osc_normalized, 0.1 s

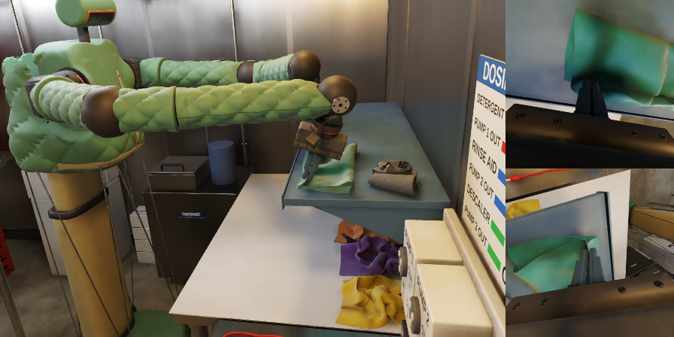R 944 -413 1282, -34 15 -93, -94 -9 33, 2. L 940 -195 1305, 17 0 -98, 4 -100 0, 2. Base. Camera 1104 -1336 1646, -29 89 -34, 96 28 -8

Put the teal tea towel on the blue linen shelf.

[0.000, 0.000, 0.000, 0.000, 0.000, 0.000, 0.69, 0.000, 0.000, 0.000, 0.000, 0.000, 0.000, 1.00, 0.000, 0.000, 0.000]
